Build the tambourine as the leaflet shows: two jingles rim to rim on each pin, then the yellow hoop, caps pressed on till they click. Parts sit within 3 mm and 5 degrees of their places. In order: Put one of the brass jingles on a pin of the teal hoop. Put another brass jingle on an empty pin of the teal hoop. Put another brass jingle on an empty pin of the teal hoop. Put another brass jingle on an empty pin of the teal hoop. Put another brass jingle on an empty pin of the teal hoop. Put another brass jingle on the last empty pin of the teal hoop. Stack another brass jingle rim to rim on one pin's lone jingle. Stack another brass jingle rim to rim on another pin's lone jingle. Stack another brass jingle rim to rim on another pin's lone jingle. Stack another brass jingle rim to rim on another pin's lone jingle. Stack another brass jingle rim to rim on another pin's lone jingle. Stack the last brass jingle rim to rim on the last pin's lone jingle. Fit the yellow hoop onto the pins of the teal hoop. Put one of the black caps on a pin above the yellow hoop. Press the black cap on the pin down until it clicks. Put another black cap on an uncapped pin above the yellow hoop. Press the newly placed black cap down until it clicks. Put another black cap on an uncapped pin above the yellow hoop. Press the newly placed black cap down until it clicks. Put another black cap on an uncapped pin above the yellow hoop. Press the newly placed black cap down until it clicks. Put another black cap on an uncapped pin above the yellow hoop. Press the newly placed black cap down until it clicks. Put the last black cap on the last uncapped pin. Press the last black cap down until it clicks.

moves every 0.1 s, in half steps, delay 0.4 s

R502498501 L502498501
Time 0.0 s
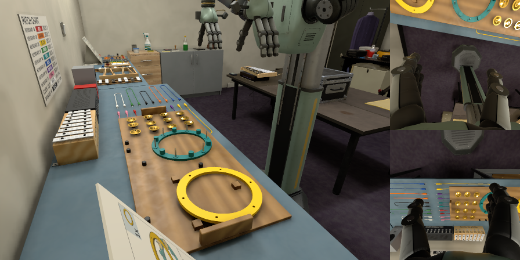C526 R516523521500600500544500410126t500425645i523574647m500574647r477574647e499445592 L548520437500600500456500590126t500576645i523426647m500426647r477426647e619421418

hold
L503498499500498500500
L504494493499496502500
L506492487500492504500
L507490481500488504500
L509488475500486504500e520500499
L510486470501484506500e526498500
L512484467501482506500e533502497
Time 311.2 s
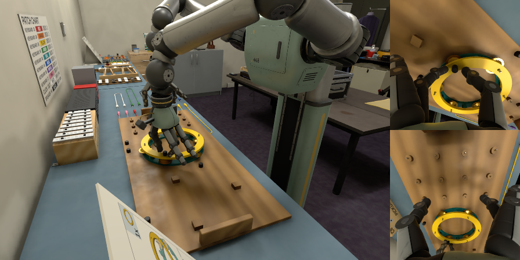C526 R466575472500600500593500536100t500440645i523600631m500558647r477603629e481479541 L479590398500600500423500563026t500522645i523401633m500479647r477400632e544487375

L503486499
L504482500
L507482500500496500500
L513482499500490500500i500496496
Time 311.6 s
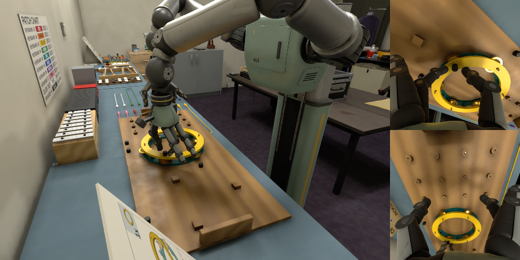C526 R466575472500600500593500536100t500440645i523600631m500558647r477603629e481479541 L479588398500600500423500563026t500522645i523402633m500479647r477400632e544486375

L517486499500482500500
L521492497501476498500
L524498496501474498500i500493494
L527500496500472500500e510500488
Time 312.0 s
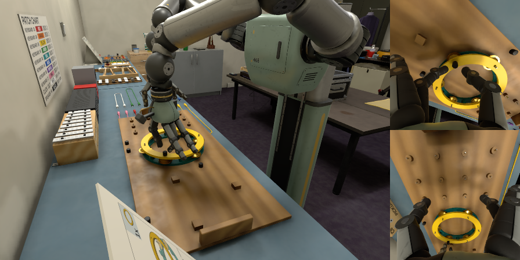C526 R466575472500600500593500536100t500440645i523600631m500558647r477603629e481479541 L479585398500600500422500563026t500522645i523402633m500479647r477400632e545484375

L529500495500470500500i500496496
L529498495498470499500
L529500495499470497500
L528500497501468498500i500497497
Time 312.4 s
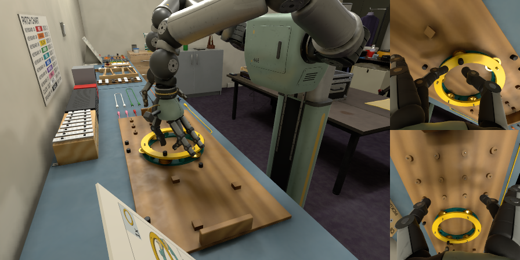C526 R466575472500600500593500536100t500440645i523600631m500558647r477603629e481479541 L483583398501600500413500549026t500522645i523402633m500479647r477400632e548484372

L529500495501468498500i500496496
L531498496500468500500i500496496
L531498496500468500500i500496496
L531498496499468497500i500496496
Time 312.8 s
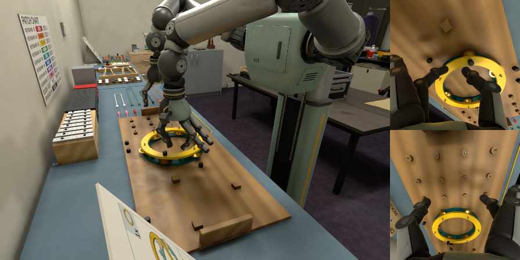C526 R466575472500600500593500536100t500440645i523600631m500558647r477603629e481479541 L489584396501600500404501528026t500522645i523401632m500479647r477400632e552484368

L529498495499468497500i500496496
L529498495500468500500
L531498496500468500500
L531498496501468498500
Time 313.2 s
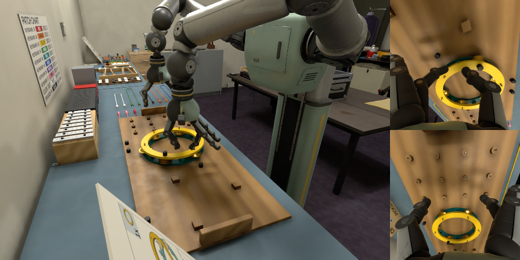C526 R466575472500600500593500536100t500440645i523600631m500558647r477603629e481479541 L495584395501600500400501504026t500522645i523401633m500479647r477400632e556485363

L527500498501470498500i500496496
L525504497500470500500
L520510499498472499500e506506494
L513516499499474497500e498508499
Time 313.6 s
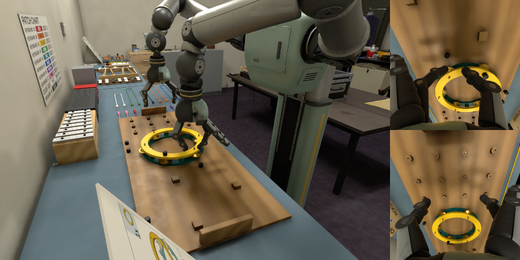C526 R466575472500600500593500536100t500440645i523600631m500558647r477603629e481479541 L501584394502600501402502479026t500522645i523402633m500479647r477400632e560486359

L507520500501480498500i500496496
L503522499500488500500
L500520500
L502516501
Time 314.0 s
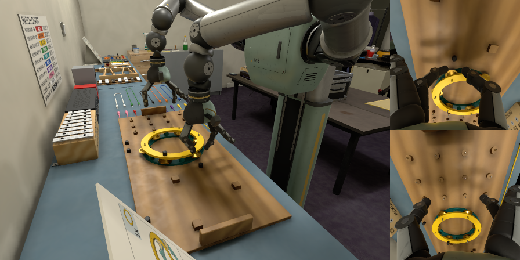C526 R466575472500600500593500536100t500440645i523600631m500558647r477603629e481479541 L506585394502600501409503458026t500522645i523402633m500479647r477400632e563488356

L503514502i500496496
L503512502
L502510501i500494494
L502508501
